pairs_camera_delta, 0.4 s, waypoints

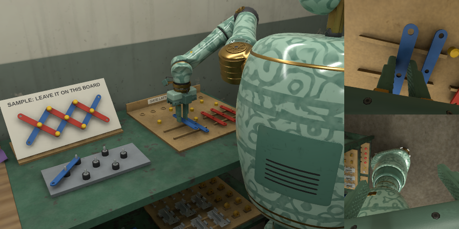R 713 -135 940, 3 91 42, 82 22 -53, 110. L 40 14 1309, 2 90 43, 83 -25 49, 19. Base. Camera 628, -3 -91 -42

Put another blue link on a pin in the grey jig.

R: position x=+0 y=+0 z=+0 | L: position x=-55 y=-6 z=-52 rotation rx=-0.1 ry=+5.3 rz=+2.1 grip=-5 | base forward=+0 left=+0 turn_left=+0.0
